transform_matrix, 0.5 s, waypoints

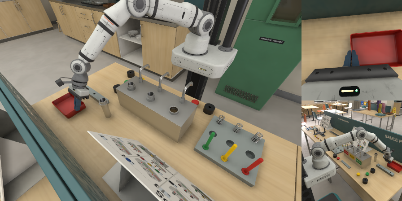R 777 -294 35, 47 0 -88, 1 -100 0, 2. Base. Camera 903 322 556, -55 -46 -70, -63 78 -2
matrix: 0.882 0.011 0.471 0.777 0.010 -1.000 0.004 -0.294 0.471 0.001 -0.882 0.035; gripper: 0.002
base: 0.000 0.000 0.000

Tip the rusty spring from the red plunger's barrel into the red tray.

matrix: 0.882 0.011 0.471 0.776 0.010 -1.000 0.005 -0.292 0.471 0.000 -0.882 0.034; gripper: 0.029
